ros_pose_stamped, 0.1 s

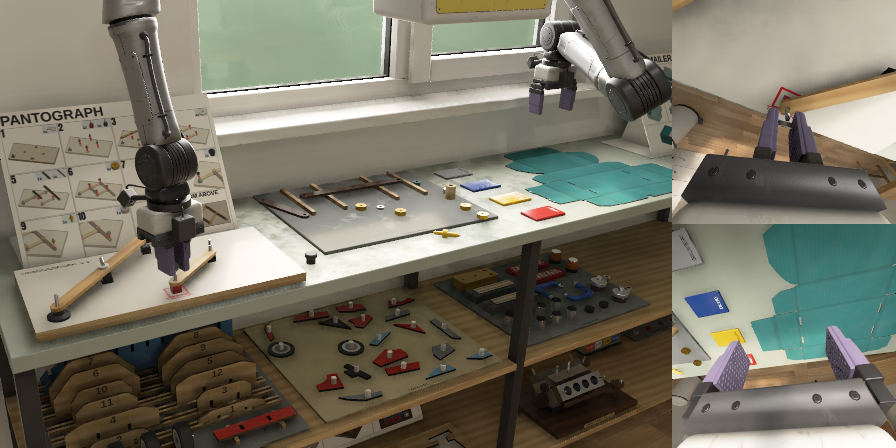R 165 -447 189, 0 0 -100, 0 -100 0, 94. L -50 607 74, 0 0 -100, 27 -96 0, 17. Base. Camera -1130 929 600, 80 -47 -38, -50 -87 2
right_pose: {position: {x: 0.1648, y: -0.4469, z: 0.1895}, orientation: {x: -1.000, y: -0.001, z: 0.001, w: 0.001}}
right_gripper: {position: 0.0940}
left_pose: {position: {x: -0.0501, y: 0.6074, z: 0.0744}, orientation: {x: -0.991, y: -0.134, z: 0.001, w: 0.001}}
left_gripper: {position: 0.0169}
base: {forward: 0.0000, left: 0.0000, turn_left: 0.000}

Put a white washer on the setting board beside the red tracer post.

right_pose: {position: {x: 0.1648, y: -0.4468, z: 0.1893}, orientation: {x: -1.000, y: -0.001, z: 0.001, w: 0.001}}
left_pose: {position: {x: -0.0470, y: 0.6188, z: 0.0747}, orientation: {x: -0.991, y: -0.134, z: 0.001, w: 0.001}}
left_gripper: {position: 0.0003}
